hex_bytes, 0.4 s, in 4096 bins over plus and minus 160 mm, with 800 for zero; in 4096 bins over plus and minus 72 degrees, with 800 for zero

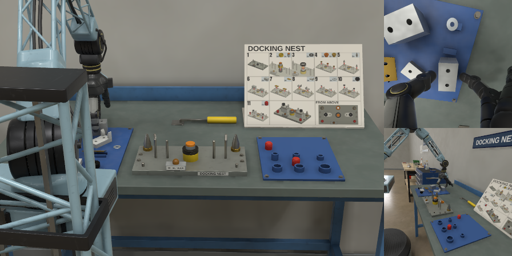R -337 703 1682, 0 100 0, -8 0 100, 52, tips 0 -38 176, 30 124 157, 0 36 178, -30 124 157. Base. Camera 750, 0 40 92, 100 1 0

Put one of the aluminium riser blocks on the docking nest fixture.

800800800800800800CE5800881801800800800800782800800800800800800800
